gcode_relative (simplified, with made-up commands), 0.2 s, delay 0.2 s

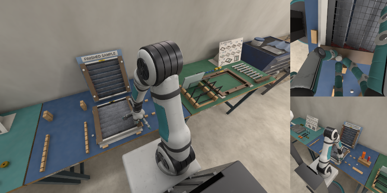R 408 42 68, -1 0 -100, 70 -71 0, 20, tips 0 -18 147, 113 -36 129, 11 15 146, -11 15 146, -112 -37 130. Base. Camera 12 156 845, 59 -26 -76, -40 -92 0

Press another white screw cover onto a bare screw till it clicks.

G91 G1 X-0.5 Y0.0 Z-0.1 A0.0 B0.0 C0.0 S18.7
M100 (thumb) 0.0 1.3 0.4
M100 (ring) 1.0 -0.2 0.0
